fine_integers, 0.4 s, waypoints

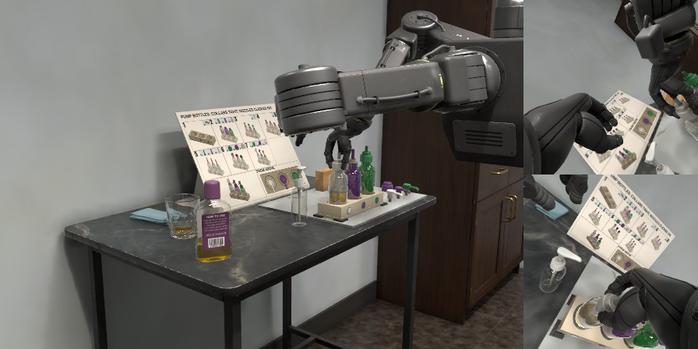R 439 13 142, -3 2 -100, 98 -21 -3, 25, tips 13 22 104, 19 59 105, 6 61 104, -9 36 47, -18 35 43. L 474 138 222, 48 -43 -77, -57 51 -64, 14, tips 13 -26 105, 17 -53 105, 4 -53 106, -11 -53 102, -23 -55 92. Base. Camera -311 1153 397, 65 -73 -20, -75 -66 -1
43864,1330,14220,-24197,-19487,71,2508,1277,2224,10413,1941,5901,10519,564,6083,10443,-890,3589,4732,-1832,3512,4265,47416,13828,22230,-11057,24791,-8989,1437,1271,-2574,10487,1745,-5256,10514,358,-5286,10553,-1090,-5258,10175,-2316,-5474,9169,0,0,0

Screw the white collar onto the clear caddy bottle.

43890,1287,13977,-29772,-9539,-161,1144,1393,2965,10227,1872,5573,10454,499,5491,10391,-822,3614,4756,-1803,3512,4226,47431,13840,22228,-11057,24793,-9003,1434,1258,-2578,10489,1747,-5250,10514,360,-5300,10559,-1092,-5255,10177,-2326,-5510,9168,-13,-2,6
